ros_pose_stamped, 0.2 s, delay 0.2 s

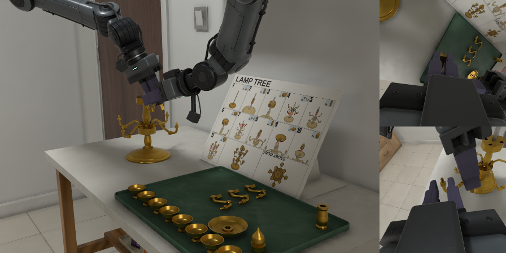R 274 0 238, -10 92 -37, 99 11 1, 20. L 326 25 224, 26 -34 -90, 11 -92 37, 11. Base. Camera -497 -855 450, 71 66 -25, 67 -74 -2
right_pose: {position: {x: 0.2741, y: -0.0005, z: 0.2378}, orientation: {x: -0.552, y: -0.618, z: -0.375, w: 0.416}}
right_gripper: {position: 0.0196}
left_pose: {position: {x: 0.3256, y: 0.0253, z: 0.2236}, orientation: {x: 0.973, y: 0.078, z: 0.120, w: 0.183}}
left_gripper: {position: 0.0110}
base: {forward: 0.0000, left: 0.0000, turn_left: 0.000}

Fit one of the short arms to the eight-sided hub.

right_pose: {position: {x: 0.2777, y: -0.0393, z: 0.2525}, orientation: {x: -0.552, y: -0.619, z: -0.375, w: 0.415}}
right_gripper: {position: 0.0236}
left_pose: {position: {x: 0.3254, y: 0.0303, z: 0.2241}, orientation: {x: 0.975, y: 0.068, z: 0.117, w: 0.173}}
left_gripper: {position: 0.0000}
